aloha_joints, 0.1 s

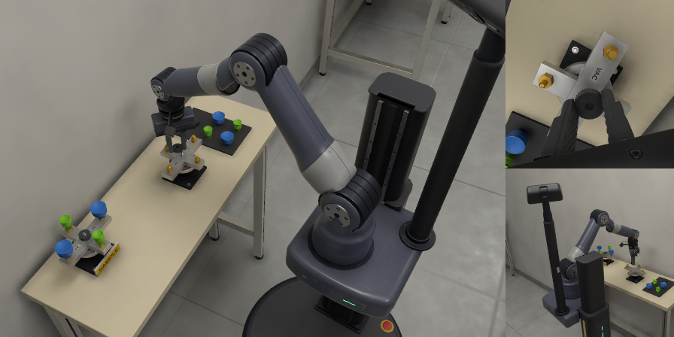R joints 93 49 70 0 61 -145, 36 -535 987, 1 0 -100, 79 -61 0, 27. Torso joints 583. Base. Camera 801 222 2062, -56 -37 -74, -55 84 0
[1.618, 0.855, 1.222, 0.006, 1.065, -2.530, 0.25, 0.583, 0.000, 0.000, 0.000]

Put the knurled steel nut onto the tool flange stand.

[1.648, 0.877, 1.215, 0.003, 1.047, -2.577, 0.00, 0.583, 0.000, 0.000, 0.000]
